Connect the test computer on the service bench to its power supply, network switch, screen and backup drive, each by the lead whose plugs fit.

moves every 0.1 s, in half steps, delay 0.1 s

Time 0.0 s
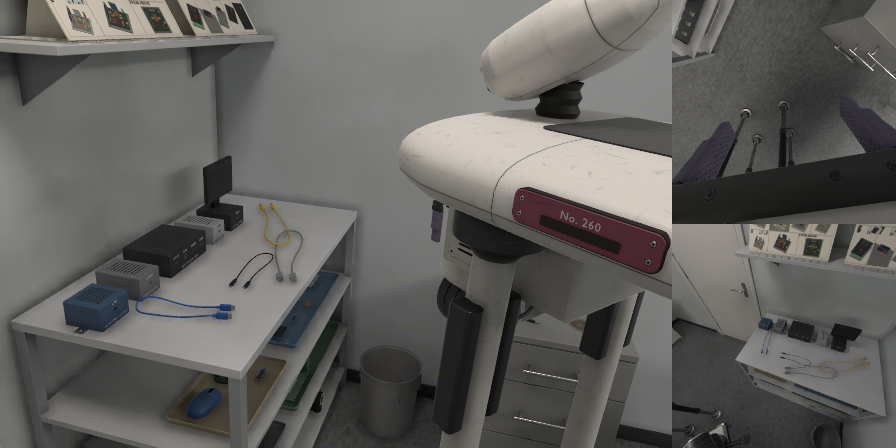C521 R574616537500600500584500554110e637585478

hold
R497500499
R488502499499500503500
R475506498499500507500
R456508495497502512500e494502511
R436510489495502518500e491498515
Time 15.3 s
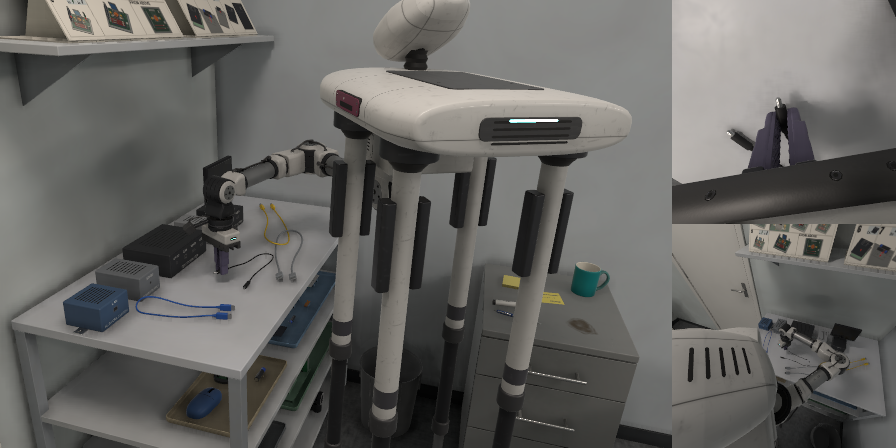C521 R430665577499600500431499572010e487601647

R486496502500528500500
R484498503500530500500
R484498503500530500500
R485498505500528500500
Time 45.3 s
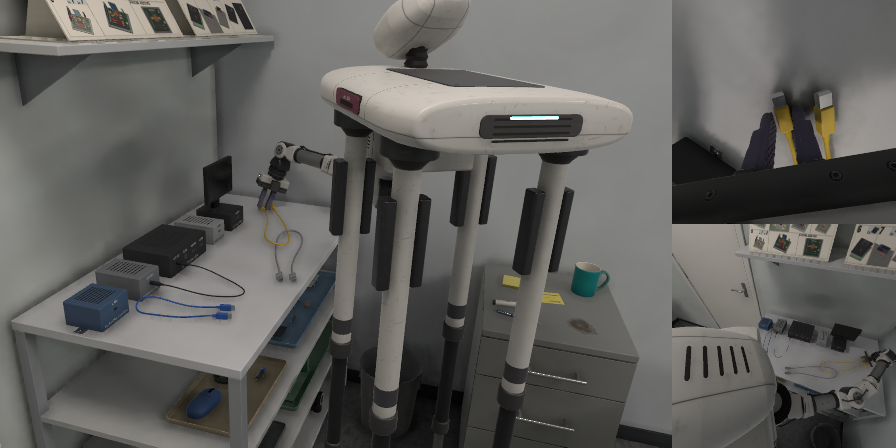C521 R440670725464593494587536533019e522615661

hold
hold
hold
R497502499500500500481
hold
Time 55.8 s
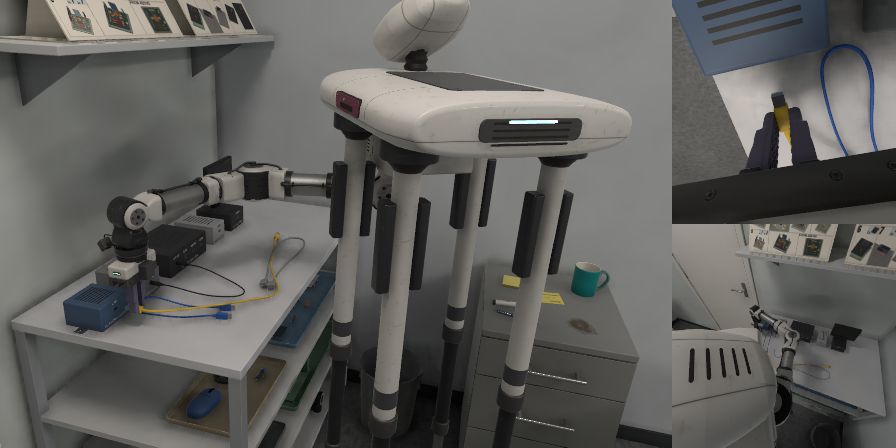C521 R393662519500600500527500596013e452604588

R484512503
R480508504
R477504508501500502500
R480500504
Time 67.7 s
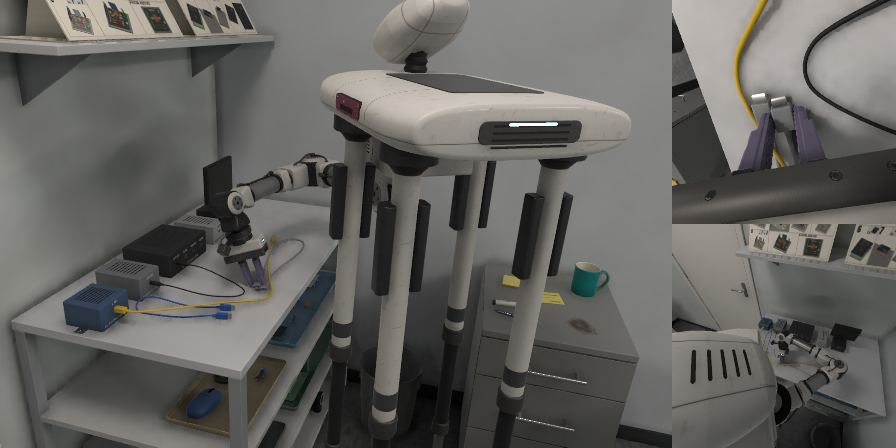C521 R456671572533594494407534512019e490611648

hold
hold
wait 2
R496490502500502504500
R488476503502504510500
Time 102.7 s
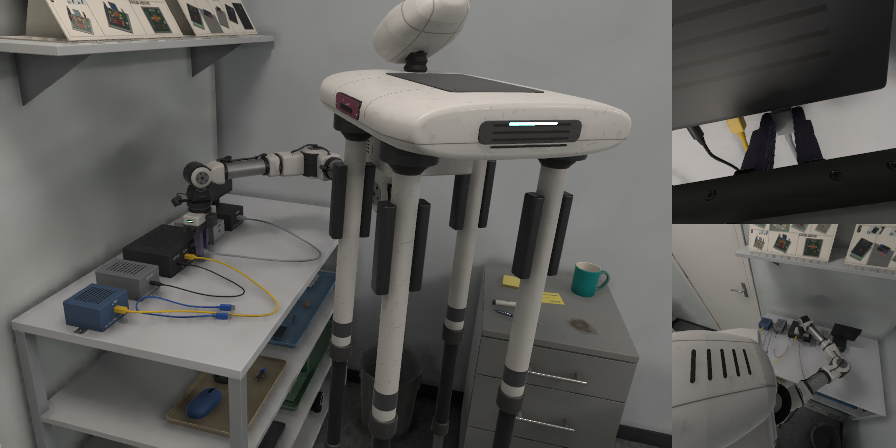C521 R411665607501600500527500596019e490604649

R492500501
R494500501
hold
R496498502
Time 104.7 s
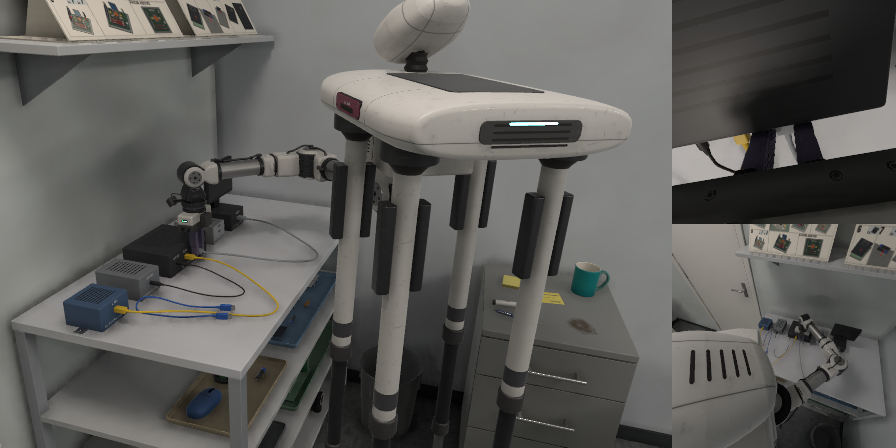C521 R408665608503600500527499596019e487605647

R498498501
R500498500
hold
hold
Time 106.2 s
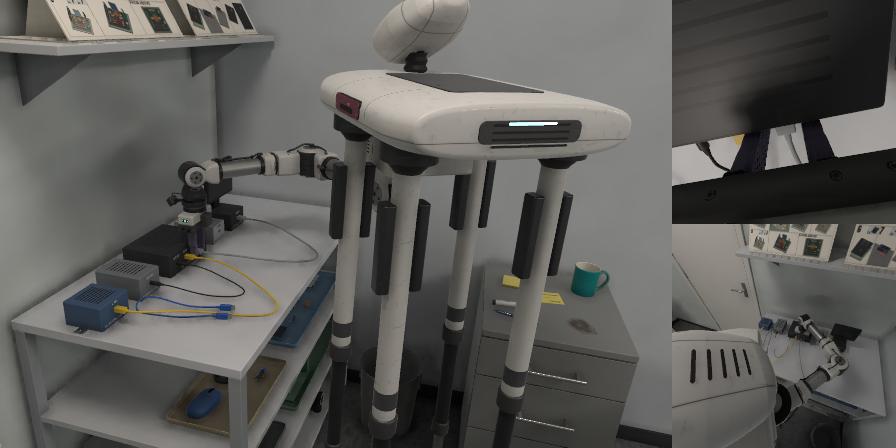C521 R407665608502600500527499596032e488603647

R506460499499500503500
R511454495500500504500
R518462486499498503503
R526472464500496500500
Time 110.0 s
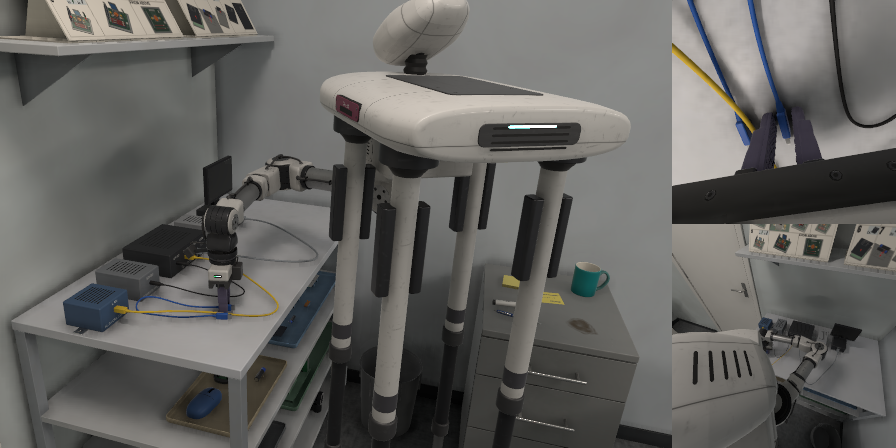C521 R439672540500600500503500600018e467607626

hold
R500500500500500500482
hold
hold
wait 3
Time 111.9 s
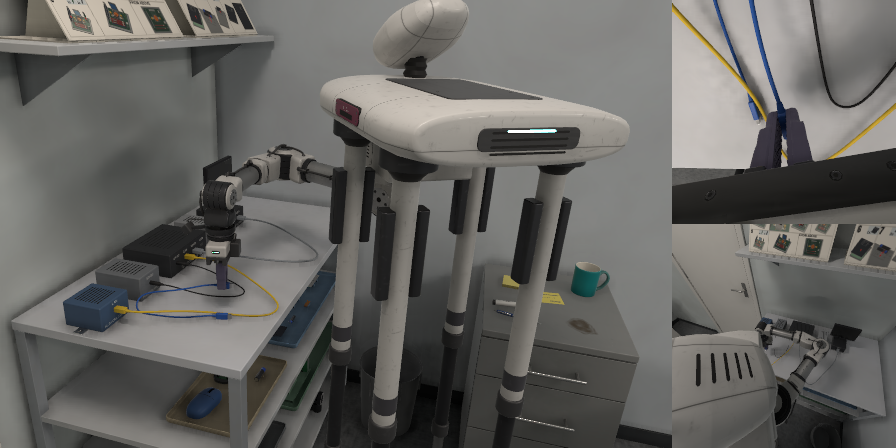C521 R438656541500600500502500600007e467600626

R497448508500492500500
R495450509500492500500
R495448513500490500500
R494446516500488500500
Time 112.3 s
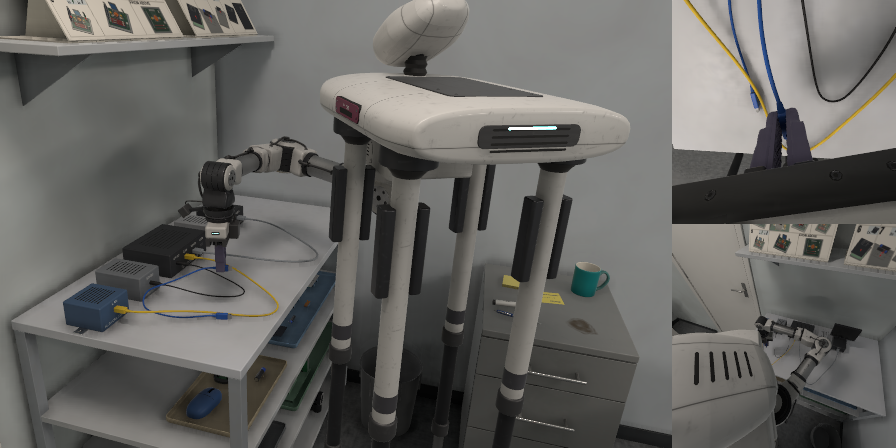C521 R437645543500600500496500600007e468595627

R494446520500486500500e510472509
R495448522500484500500
R495450524500484500500
R495450524500482500500
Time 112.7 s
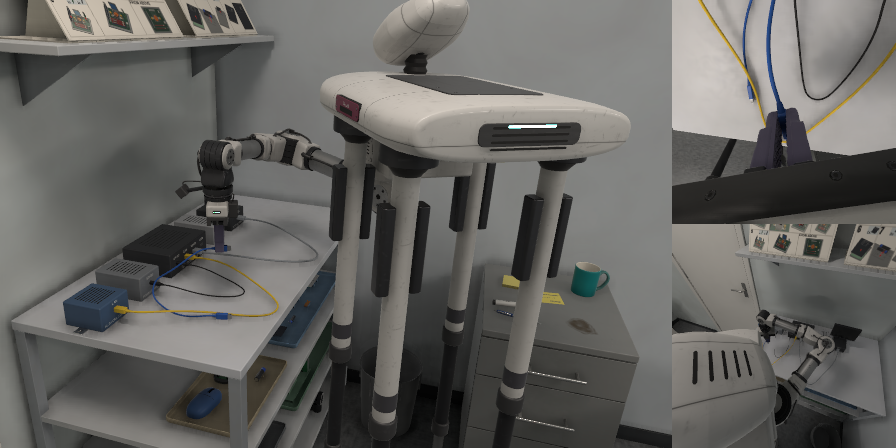C521 R436634547500600500486500599007e470590629

R494448527502482499500e518460512
R493454523502482499500e522446510
R494462520500484500500
R494472516500488500500
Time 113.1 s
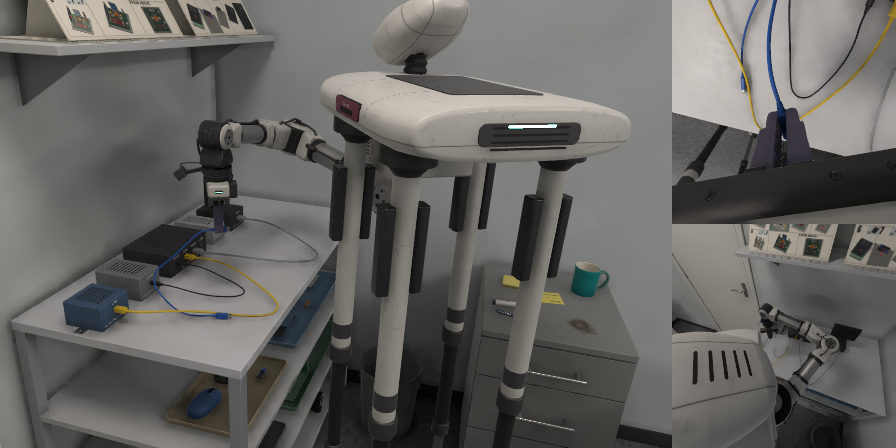C521 R435624552500600500473500596007e474582631

R497480512500492500500
R499490507
hold
hold
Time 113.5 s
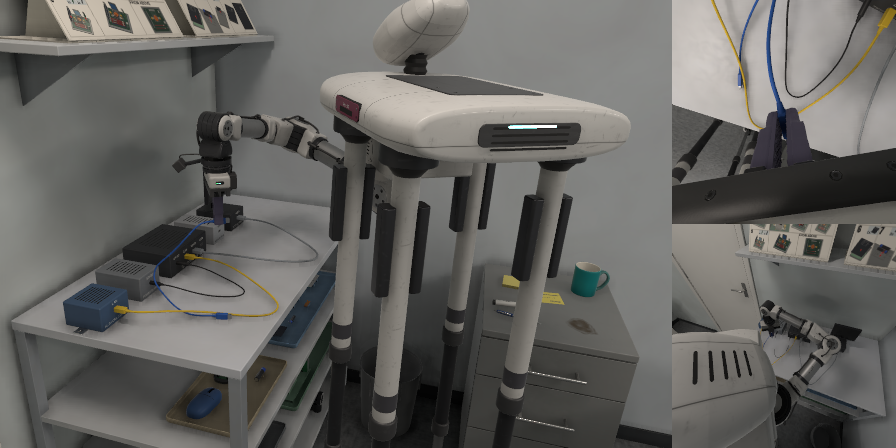C521 R434620554500600500468500595007e475581633

R500500500
hold
R500498500
R497488499500498500500
R494478501
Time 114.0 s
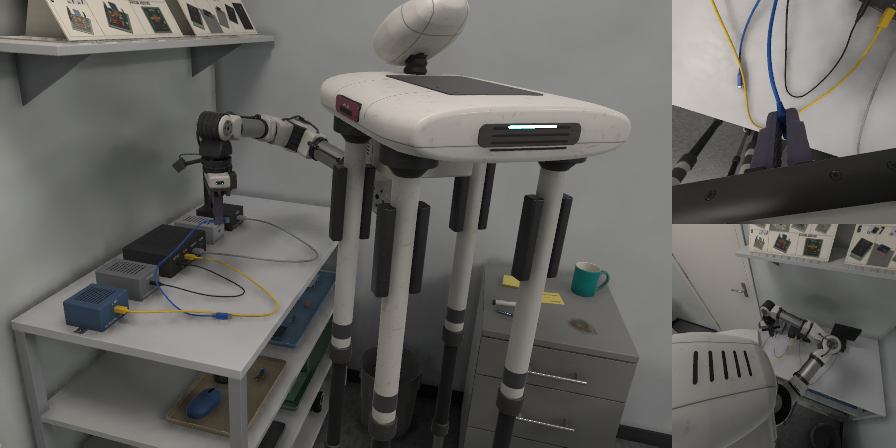C521 R434620554500600500468500595007e475580633

R492468501500498500500e501480493
R488460503500498500500
R488454503500496500500
R491452504500494500500
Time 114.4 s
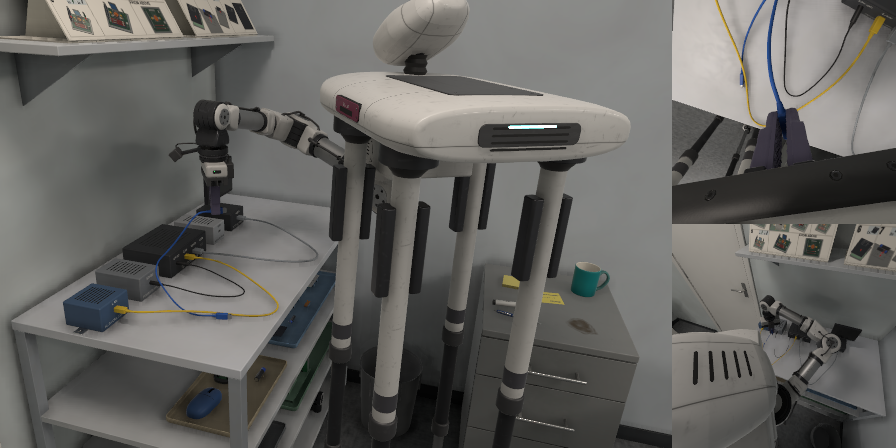C521 R432613555500600500467500594007e475577631

R492450506501494502500
R491450509501492502500
R491452509500492500500
R491454509500492500500e502476490
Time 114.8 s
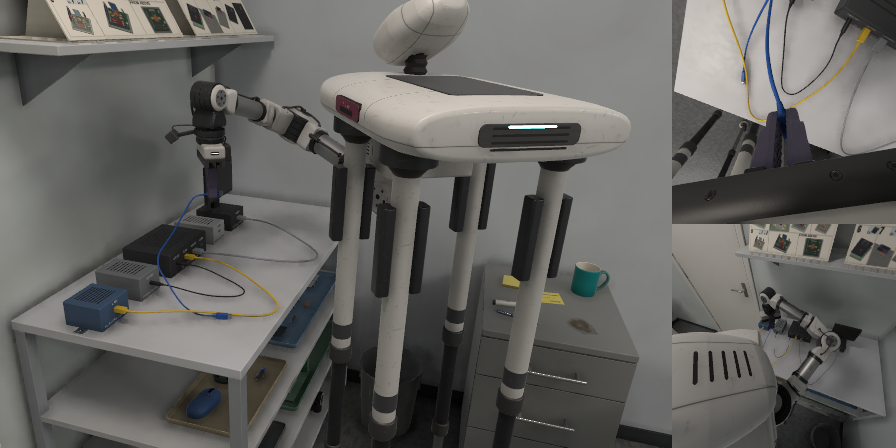C521 R430602556499600500462500592007e475573629

R491452509500490500500
R491452509500490500500
R492452508500490500500
R494450507500488500500
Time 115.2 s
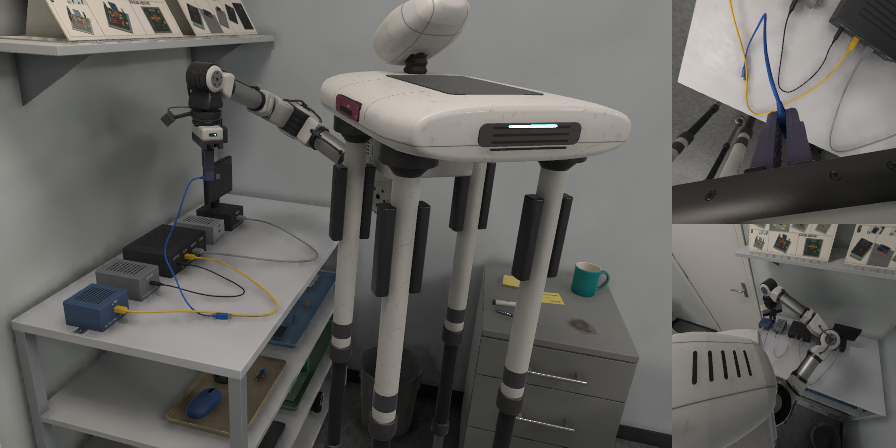C521 R429592558500600500456500590007e476569627

R495452509502488499500
R496452511500488500500
R498452514500486500500e511472491
R498452516500482500500e519462494
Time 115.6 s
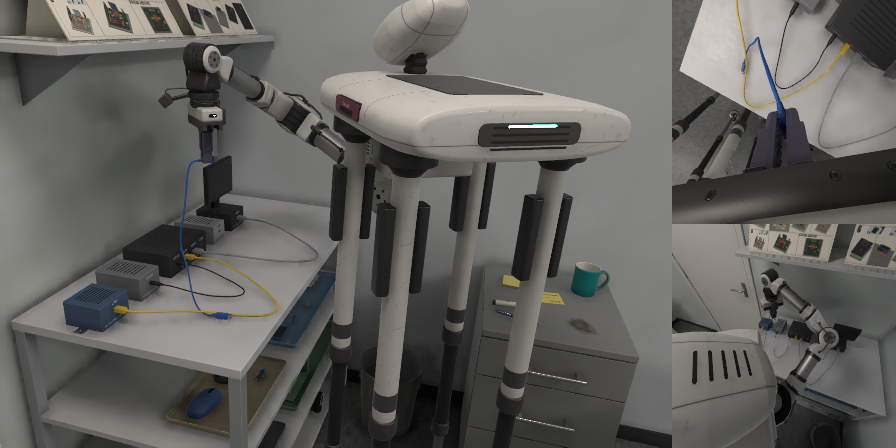C521 R428582560500600500448500585007e475566625

R500452520501482502500e524456496
R499454522501482502500e527456497
R500460520500484500500e527462497
R501466517500484500500e522468495
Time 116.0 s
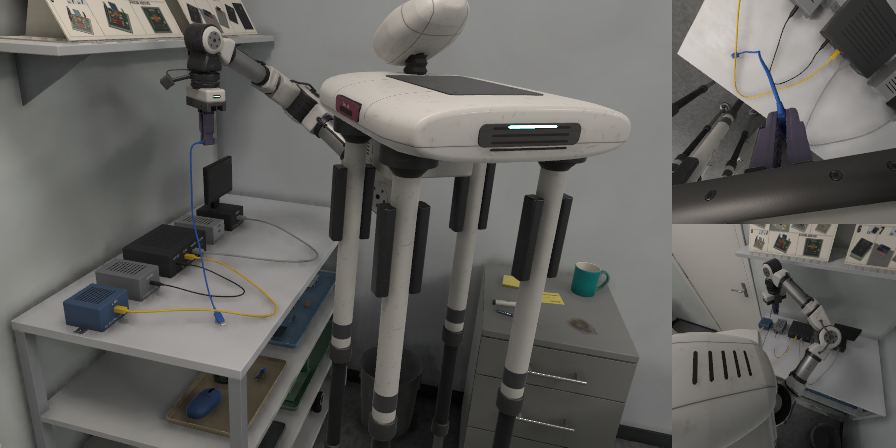C521 R428573564499600500437499578007e480557624

R501474513500488500500e518474496
R502480510500492500500
R500490504500496500500
hold
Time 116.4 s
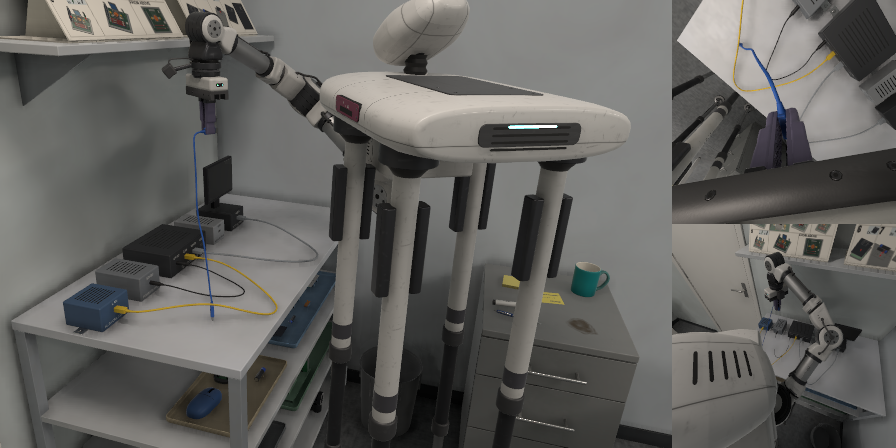C521 R428568566500600500432500573007e484552623

R500500500
hold
hold
hold
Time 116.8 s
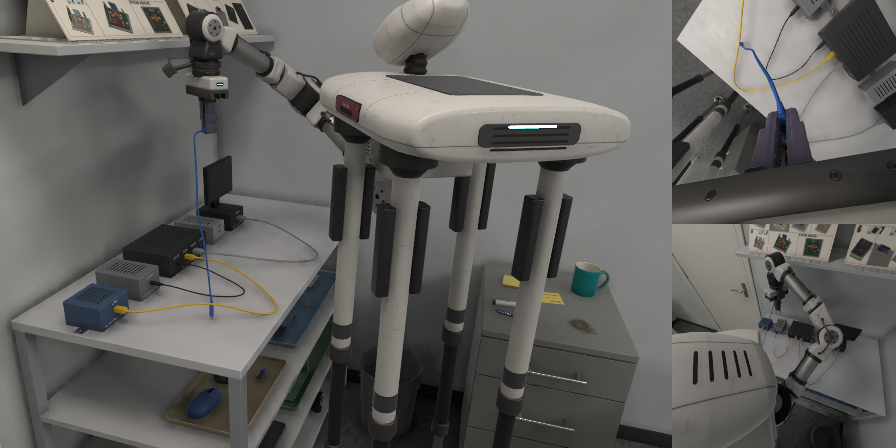C521 R428567566499600500431500573007e484552623

hold
R499500503500494500500e504494500
R501500506500486500500
R501500513500480500500e508498508
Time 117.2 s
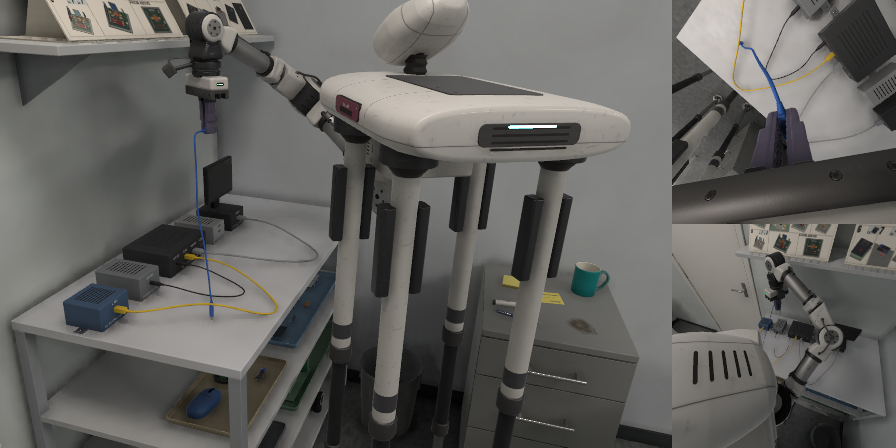C521 R428568567500600500429500571007e484552623

R502502514500478500500
R503502516500474500500e510500509
R504502518500472500500
R504502520500472500500e512500512
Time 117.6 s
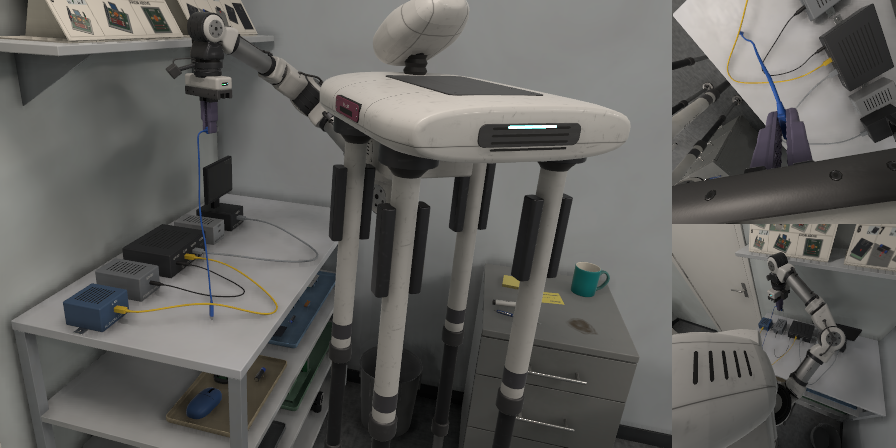C521 R428568570500600500418500557007e486552625

R504502520500472500500
R503502523502470499500e513498514
R503502523502470499500
R504502524500472500500e515498513
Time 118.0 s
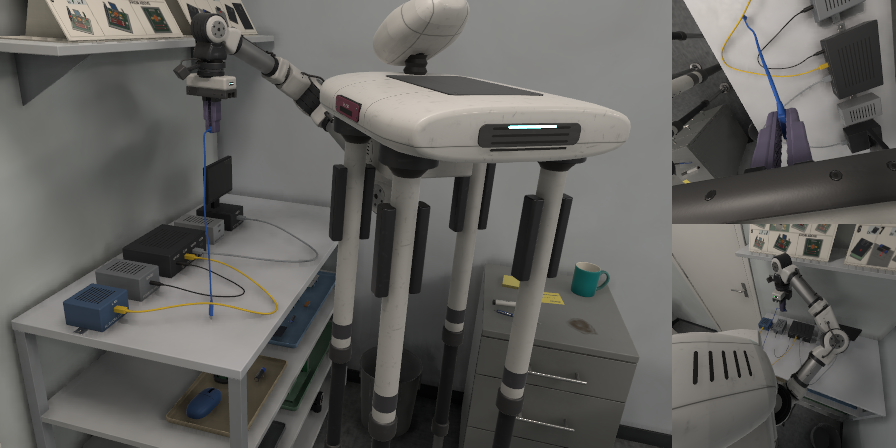C521 R429568574500600500408500539007e488553628

R505502522500472500500e517500514
R505500522500470500500e516498512
R505500522500470500500
R506502524500472500500e515502513
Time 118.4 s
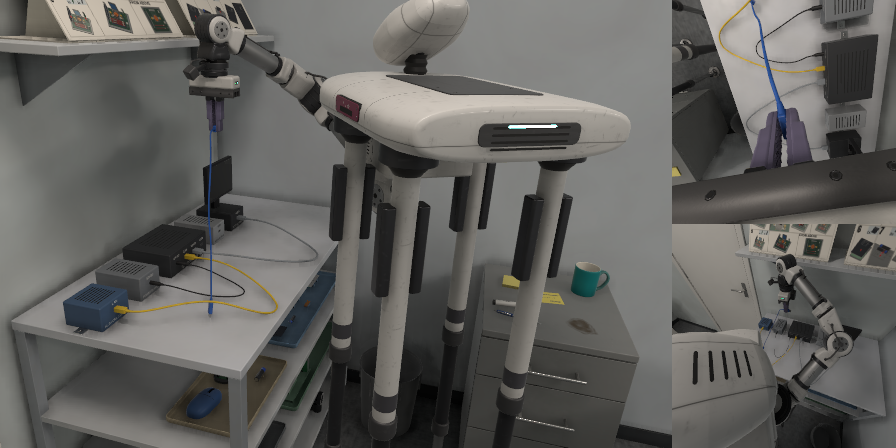C521 R430569579500600500402500519007e491552630

R507502525500472500500e517500514
R508500527500470500500e520498515
R508500527500470500500
R510502526500472500500e518502516
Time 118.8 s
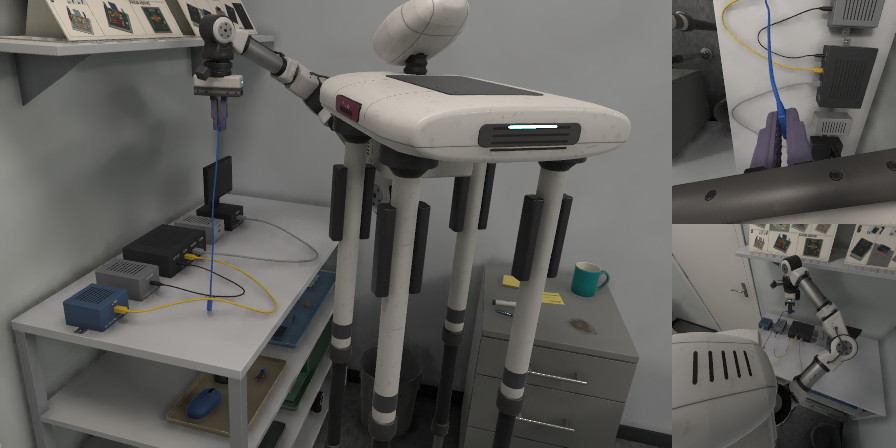C521 R432569584500600500400500498007e494553633

R510504528500472500500e520500515
R510502528500470500500e522500514
R509502529500470500500e517502514
R507502530500470500500e517502514
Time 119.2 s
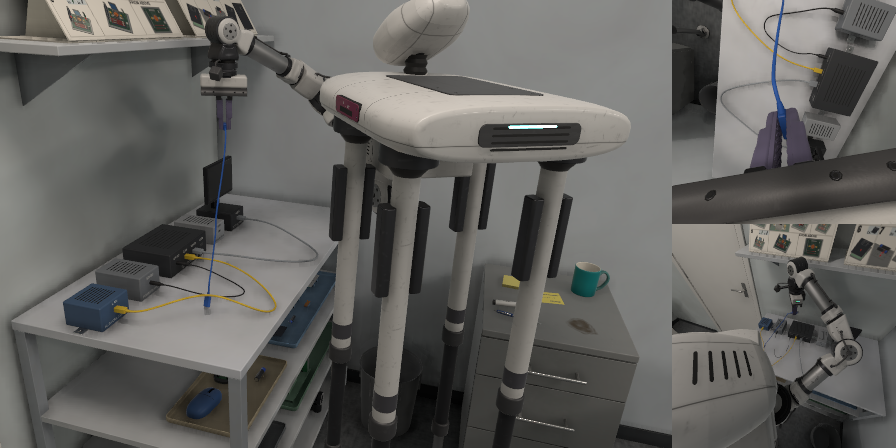C521 R434569590499600500403499477007e498553637

R507502530502472499500e518500512
R508502527502476499500
R508500523500478500500e516502511
R505500517500482500500
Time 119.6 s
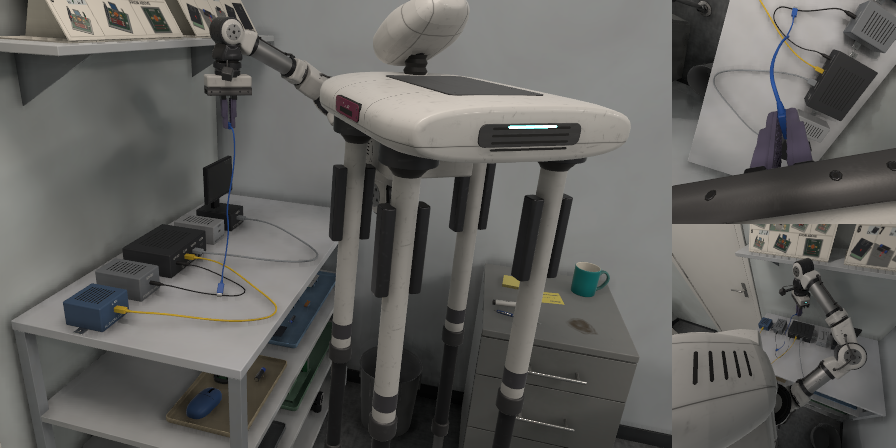C521 R435570596500600500409500459007e501554639

R503500512500488500500
R501502506e505498502
hold
hold
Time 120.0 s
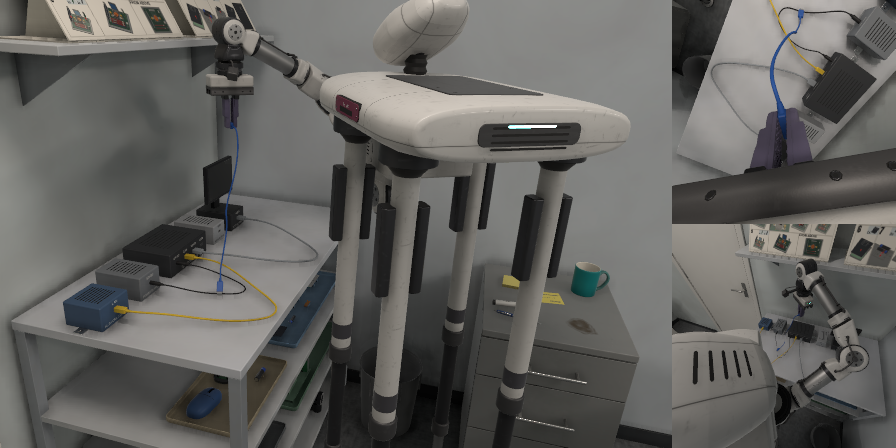C521 R436570598500600500412500452007e503554641

hold
hold
hold
hold
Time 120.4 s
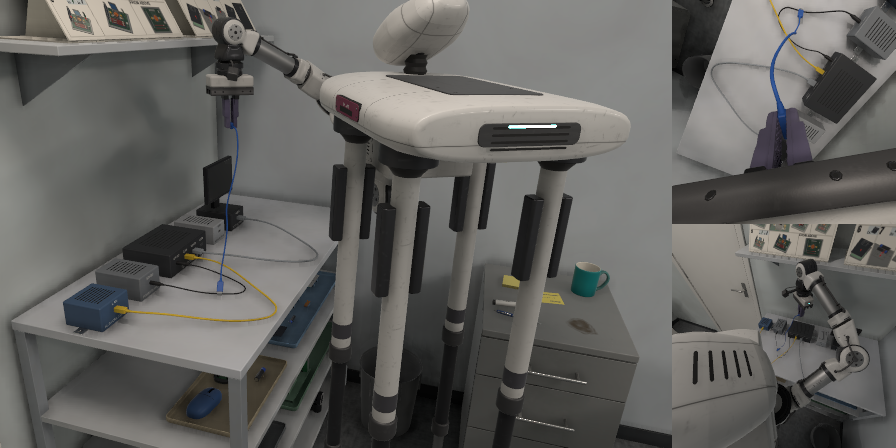C521 R436570598500600500412500452007e503554641

hold
hold
hold
hold
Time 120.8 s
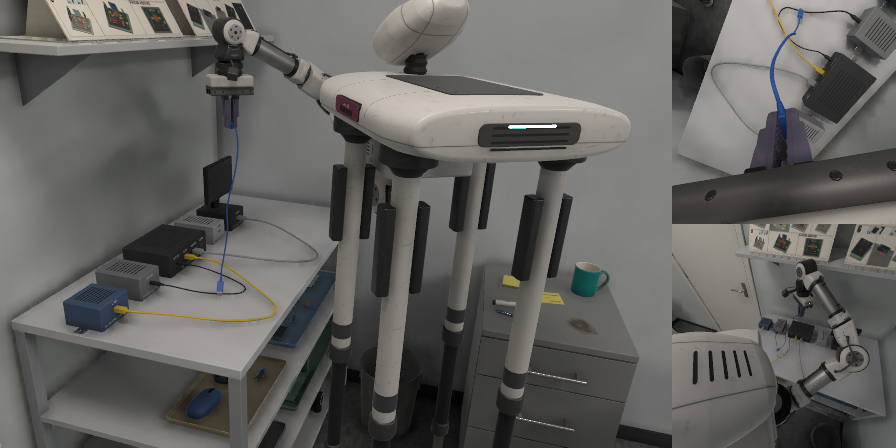C521 R436570598500600500412500452007e503554641

hold
hold
hold
hold
hold
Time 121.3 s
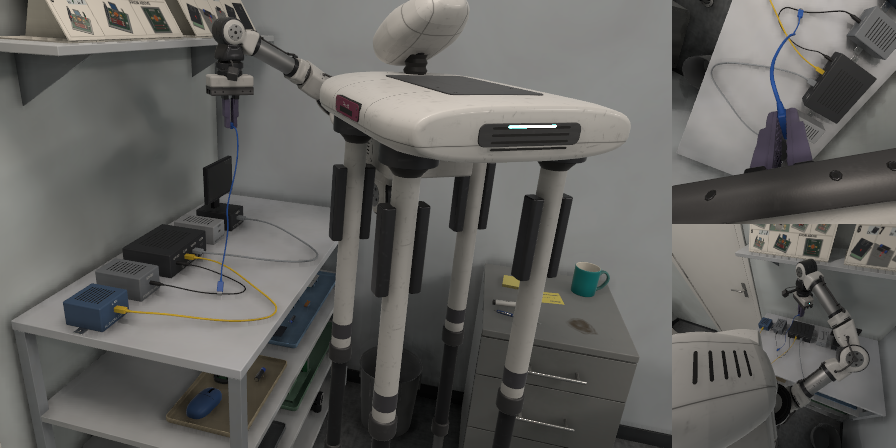C521 R436570598500600500412500453007e503554641

R502494499503494501500
R502488499503488503500e504488494
R504482498506482504500
R504480498507478506500e509482491
R505480496507474506500
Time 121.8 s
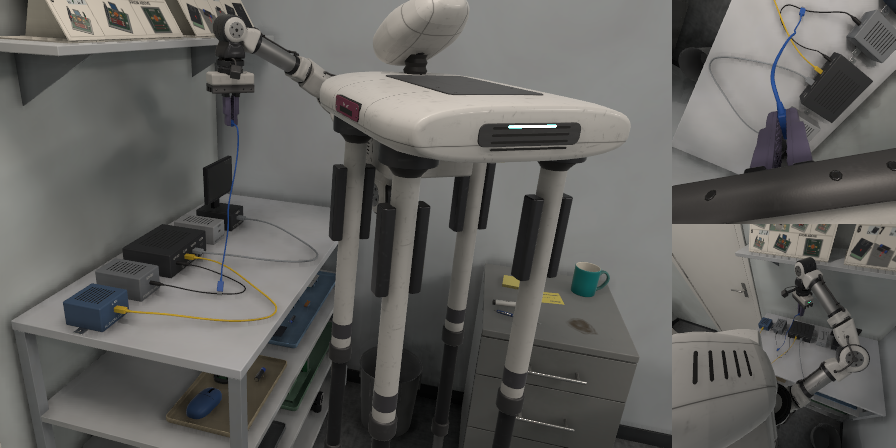C521 R436568598498600503416500446007e504552640

R506482495507472506500e510486493
R506484495507470506500
R508486494507470506500e509494500
R508490494504472505500
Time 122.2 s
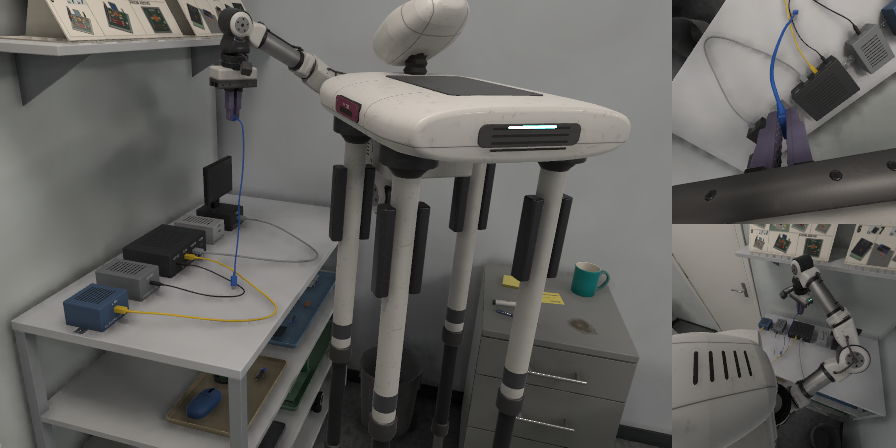C521 R437564597493600507428500430007e506550639

R510494493504472505500
R511494495503470503500e505506506
R513494494503470503500
R514496492502470504500
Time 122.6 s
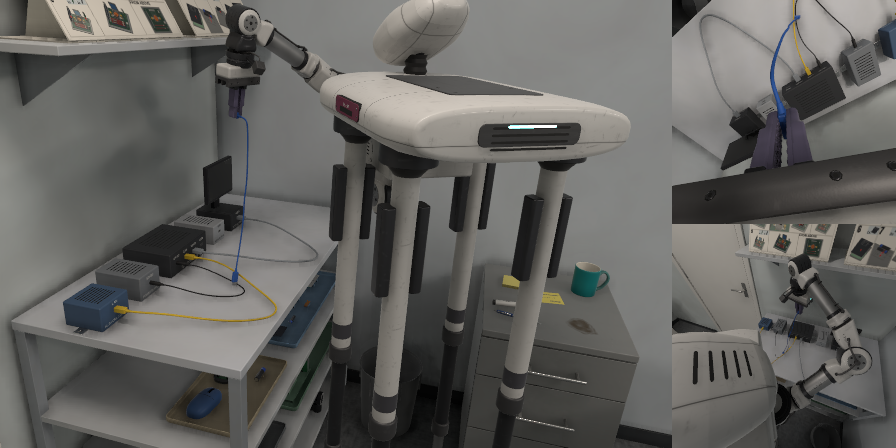C521 R439563596488599508444500417007e507551640

R513498490502472504500
R512500492501474502500e504508509
R510500493501478502500
R508498494500482500500
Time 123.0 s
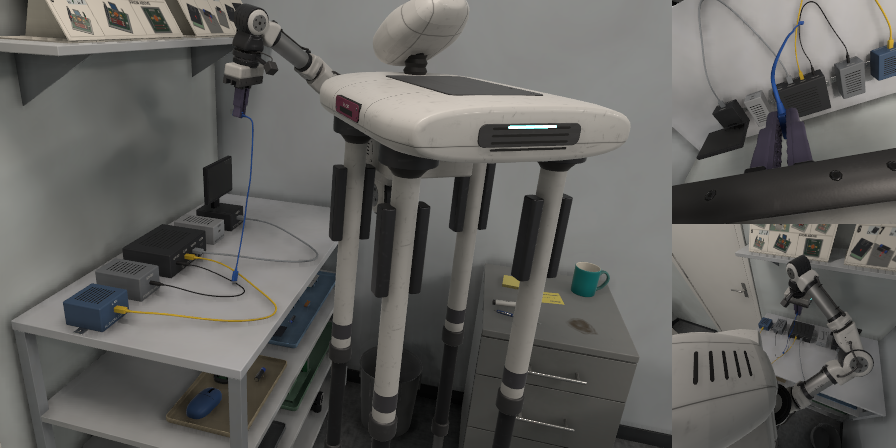C521 R442562594484599507462500407007e507553642

R506498495500488500500
R504500498500494500500
hold
hold
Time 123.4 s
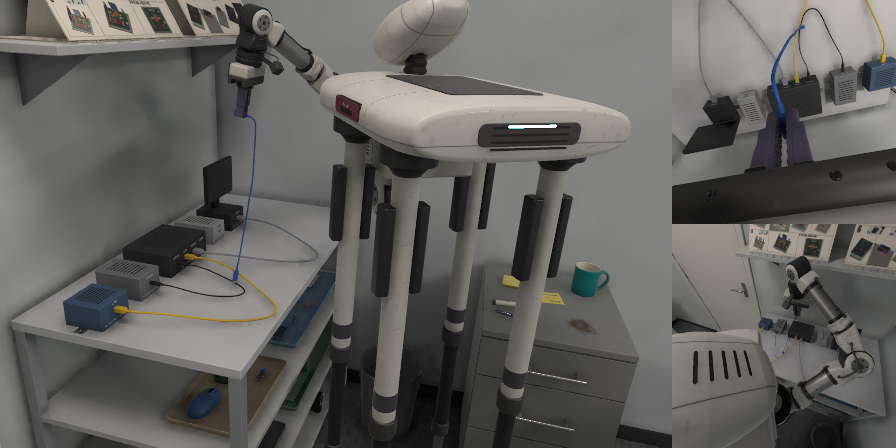C521 R443562593483598505471500404007e507554643

hold
hold
hold
R496496502
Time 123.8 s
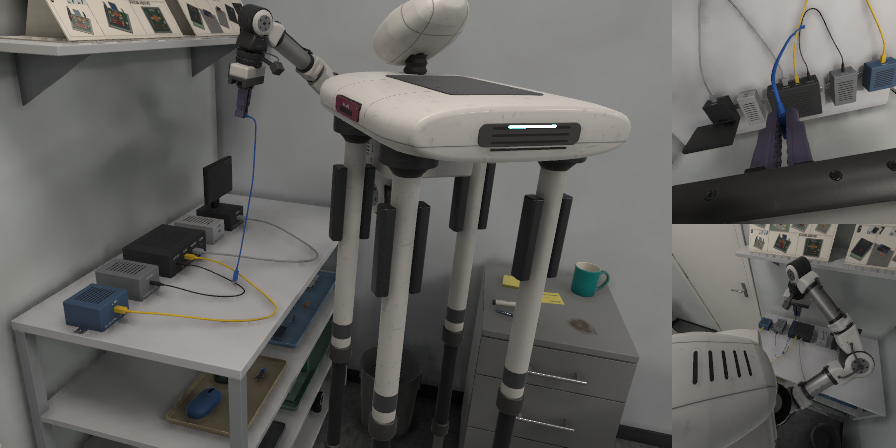C521 R443562593483598505471500404007e507554643

R492492506501500502500e505492496
R488486512
R485484515502500504500
R481482517500500504500
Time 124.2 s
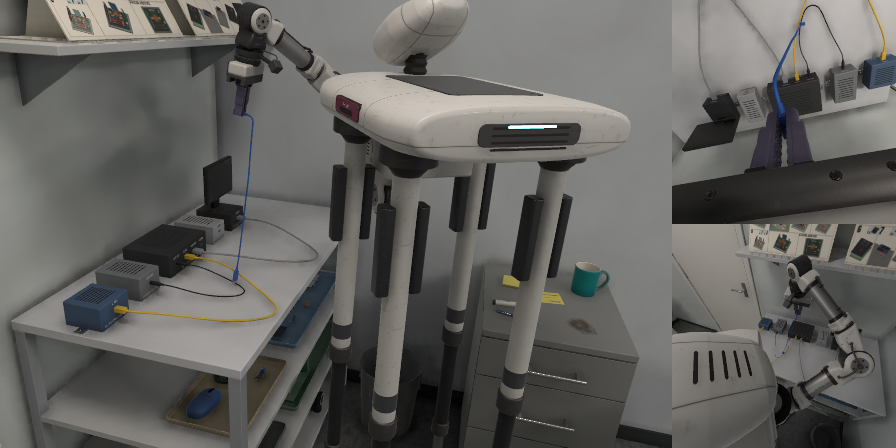C521 R442560594482598506471500404007e507553642

R481482517500500504500e502490495
R481480515502500504500
R482480513502500504500
R485484511502500504500
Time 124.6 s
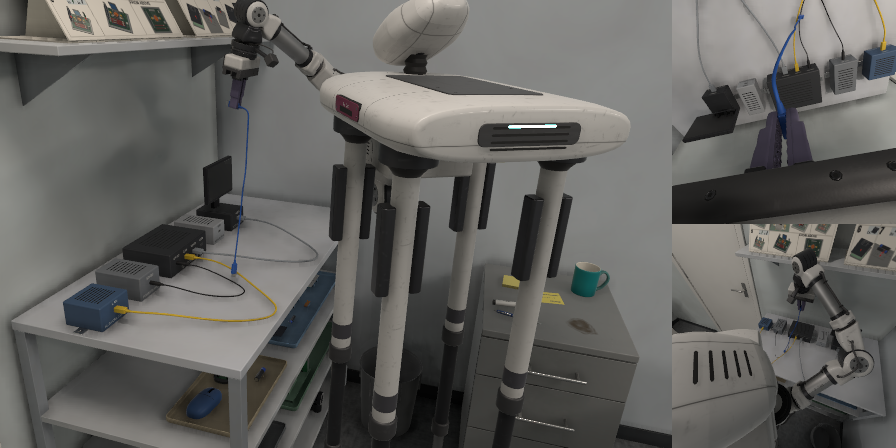C521 R438557598480598506471500404007e507551641

R489490509
R495494504
hold
hold
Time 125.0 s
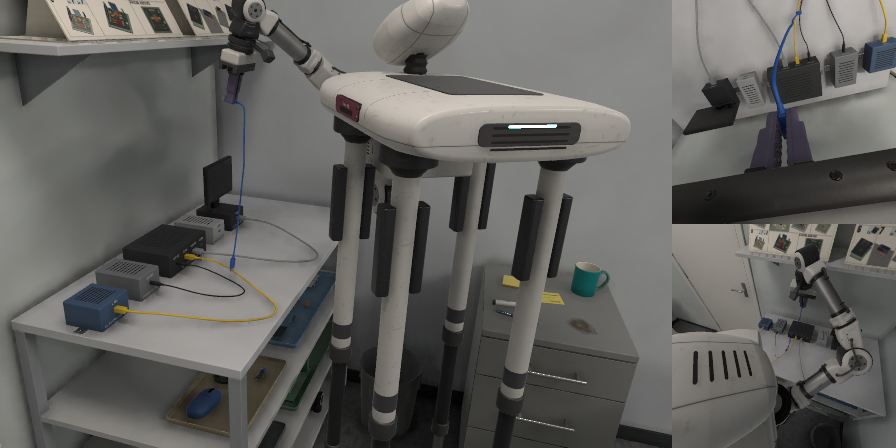C521 R436554600478597506471500404007e506550640

hold
hold
hold
hold
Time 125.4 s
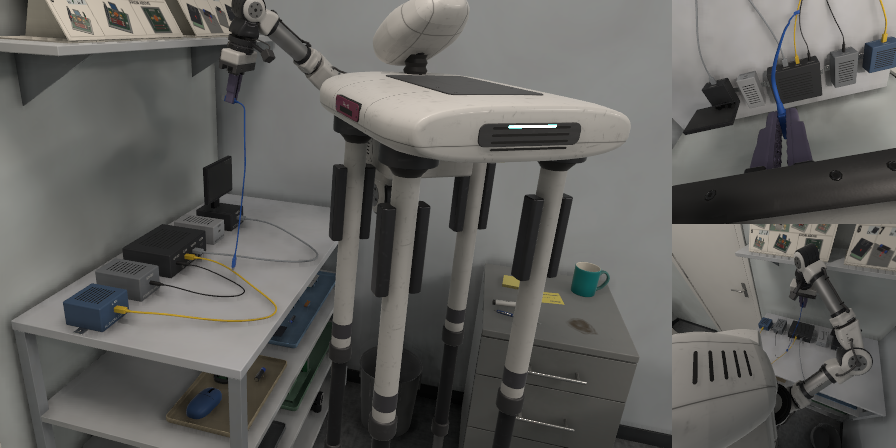C521 R436554599478597507471500404007e506550640

hold
hold
hold
hold
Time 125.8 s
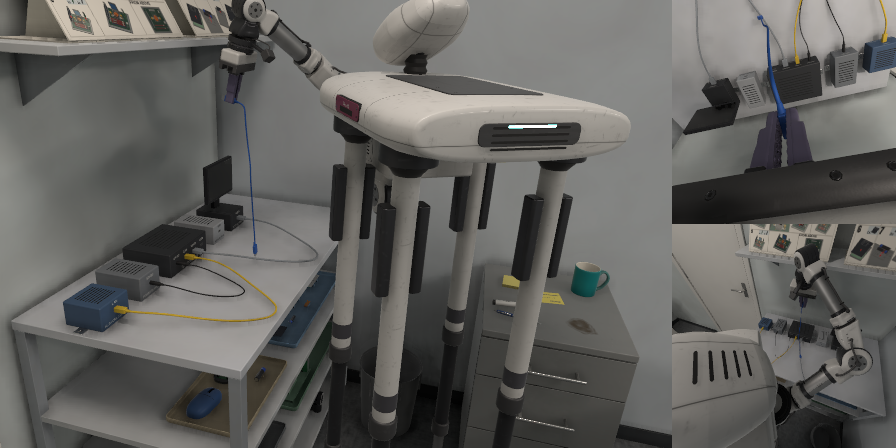C521 R436554599478597507471500404007e506550640

hold
hold
hold
hold
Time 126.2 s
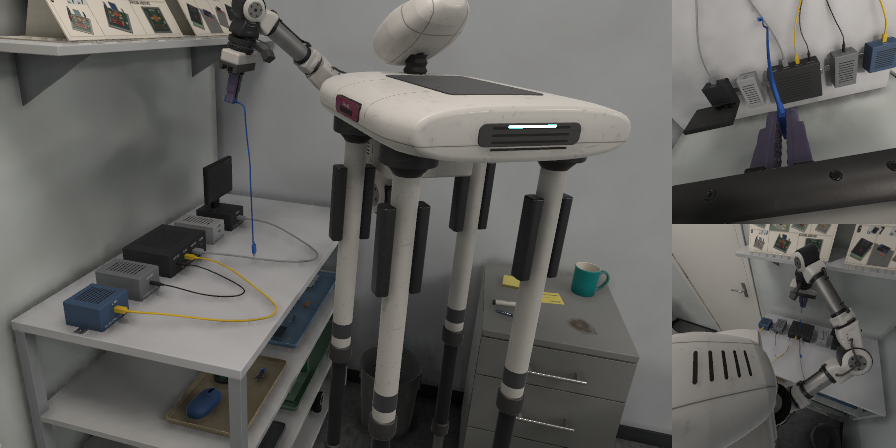C521 R436554599478597507471500404007e506550640

hold
hold
hold
hold
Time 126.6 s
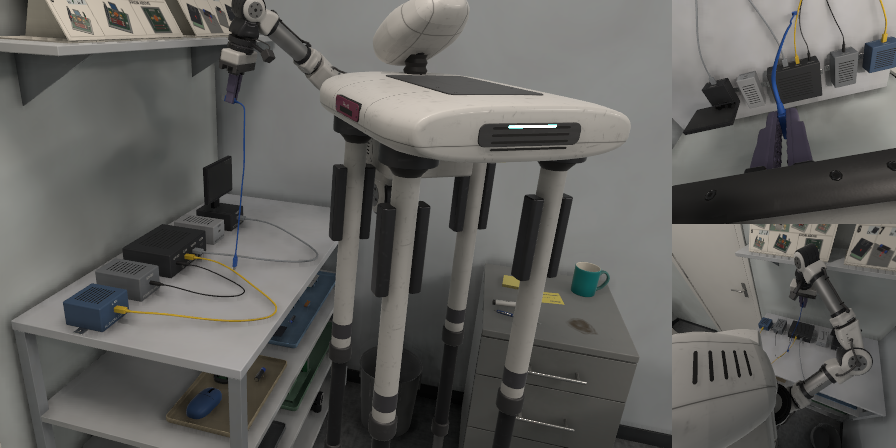C521 R436554599478597507471500404007e506550640

hold
hold
hold
hold
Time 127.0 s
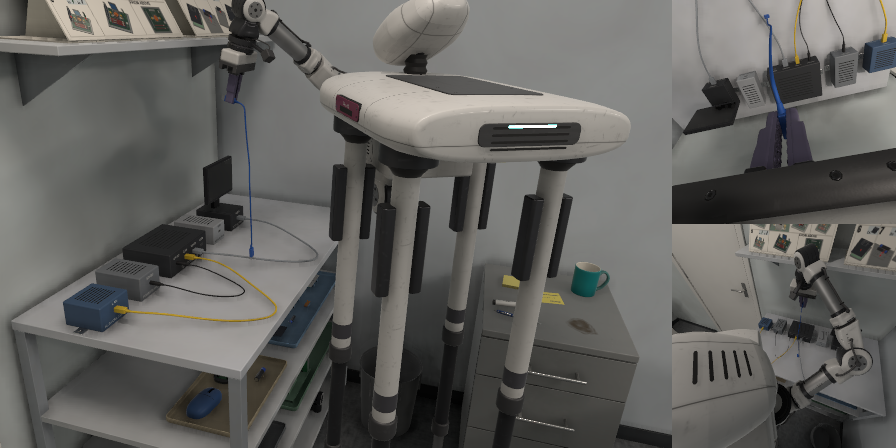C521 R436554599478597507471500404007e506550640

hold
hold
hold
hold
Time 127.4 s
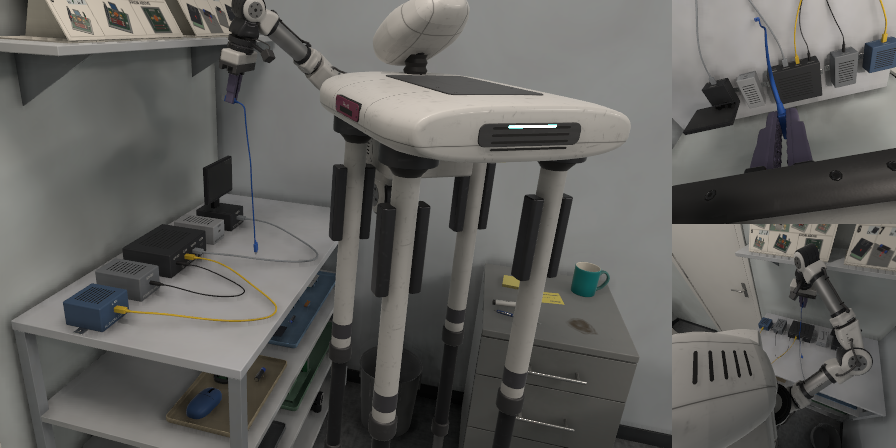C521 R436554599478597507471500404007e506550640

hold
hold
hold
hold
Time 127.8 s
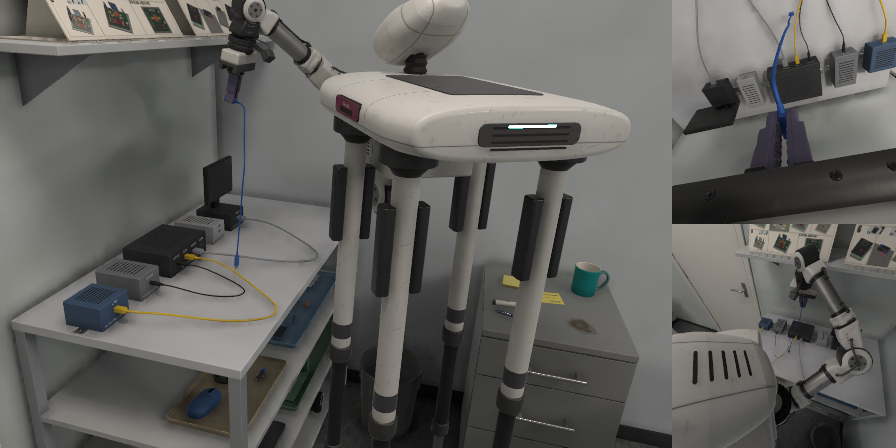C521 R436554599478597507471500404007e506550640

hold
hold
hold
hold
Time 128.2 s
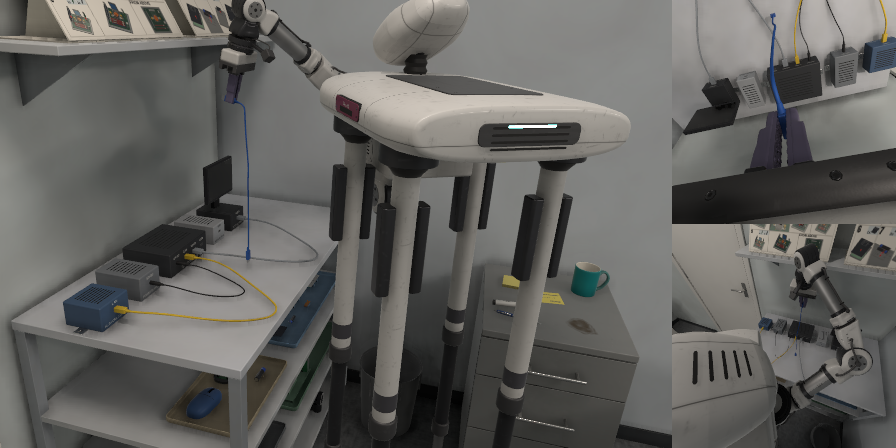C521 R436554599478597507471500404007e506550640

hold
hold
hold
hold
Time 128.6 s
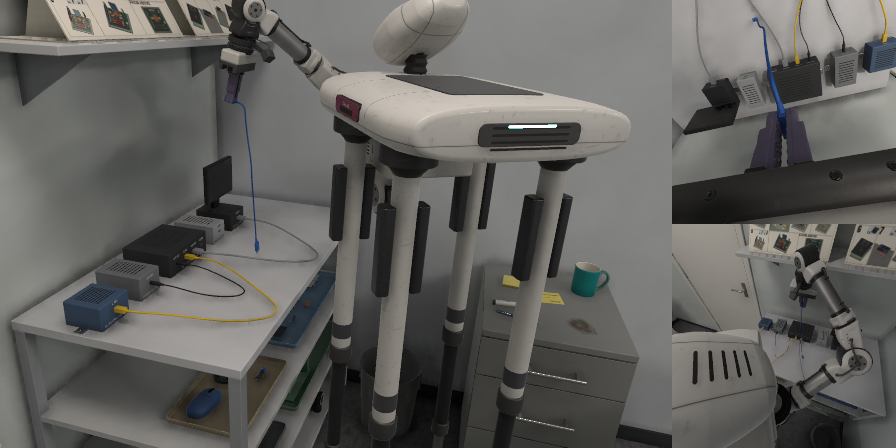C521 R436554599478597507471500404007e506550640

hold
hold
hold
hold
